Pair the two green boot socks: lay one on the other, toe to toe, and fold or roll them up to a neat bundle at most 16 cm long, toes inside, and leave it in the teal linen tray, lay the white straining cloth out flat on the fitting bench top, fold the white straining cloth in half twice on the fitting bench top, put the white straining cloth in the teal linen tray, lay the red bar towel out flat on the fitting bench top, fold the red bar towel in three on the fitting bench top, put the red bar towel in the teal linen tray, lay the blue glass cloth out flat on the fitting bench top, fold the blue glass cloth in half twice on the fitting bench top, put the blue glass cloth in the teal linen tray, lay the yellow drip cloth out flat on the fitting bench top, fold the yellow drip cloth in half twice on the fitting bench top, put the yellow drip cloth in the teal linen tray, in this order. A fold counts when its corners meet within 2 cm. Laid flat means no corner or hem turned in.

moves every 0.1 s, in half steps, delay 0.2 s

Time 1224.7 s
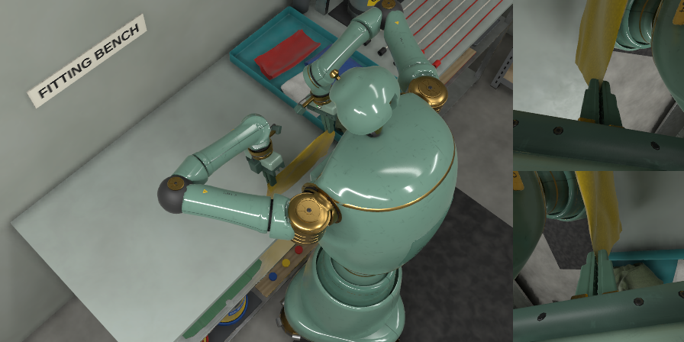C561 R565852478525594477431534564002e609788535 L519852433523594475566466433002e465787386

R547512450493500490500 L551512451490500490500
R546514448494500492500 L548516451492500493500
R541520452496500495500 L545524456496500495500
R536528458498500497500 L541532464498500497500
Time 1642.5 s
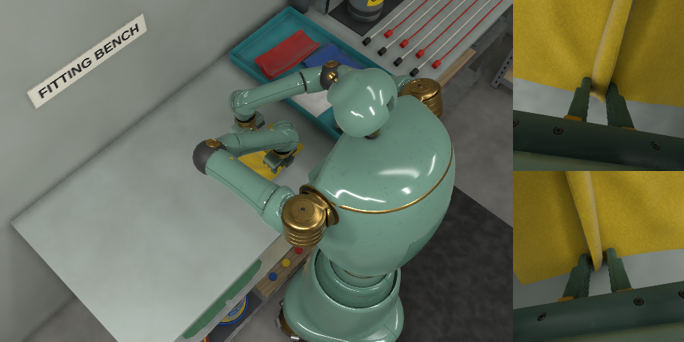C561 R503893491511599489430500429020e572823507 L523893469494600504571502571020e482802422

L505500496500500500497
R502484463498488507497
L503500498500500503497
R502484463498488507497
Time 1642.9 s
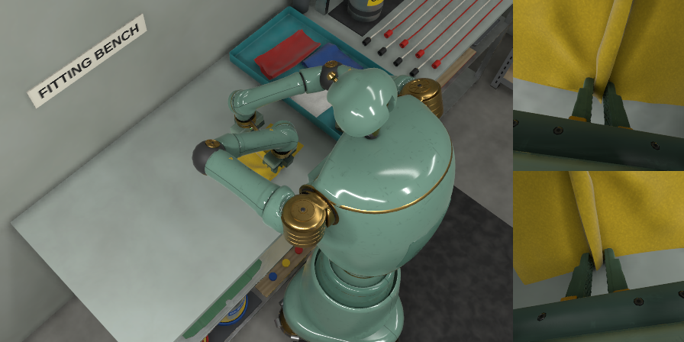C561 R503893491511599489430500428018e571823507 L523893469494600504571501571015e482802421

hold
hold
R502482463498488504500
hold
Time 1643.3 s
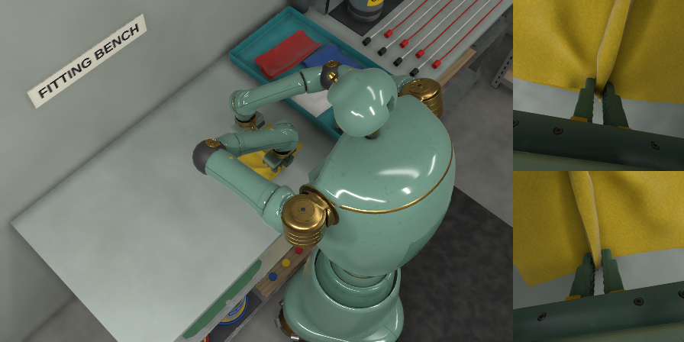C561 R503893491510599489430499428012e572823507 L523893469493600504571502571012e482802422

L505500496500500500505
R501484462498488507505
L505502496500502500497
R504484462496488505497
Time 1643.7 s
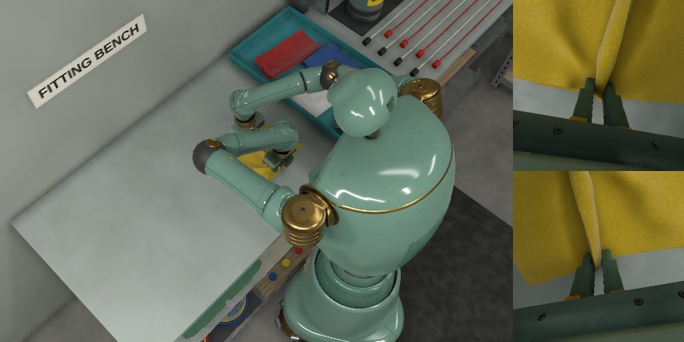C561 R503893491511599490430500428012e572823507 L523893469493600504571502571017e482802421

hold
L505500496498498501497
hold
hold
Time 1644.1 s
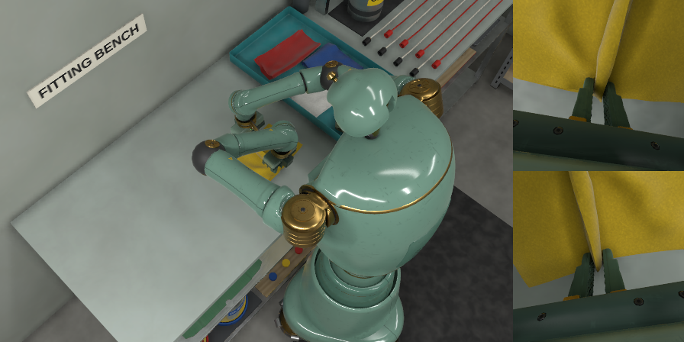C561 R503893491510599489430499428014e572823507 L523893469494600504571502570015e482802421

R502486463 L504504499
R501488462
R501488462 L505504496
R502488463 L505506496
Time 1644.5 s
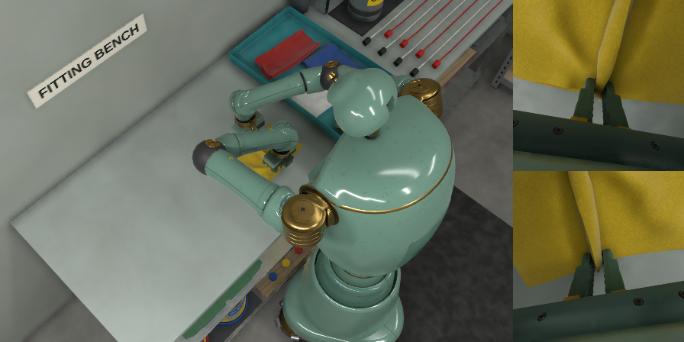C561 R503893491510599489430499428014e572823507 L523893469494600503571502571012e482802421

hold
hold
R502488463499488506497 L505504496500502500497
hold
R501488462496488505497
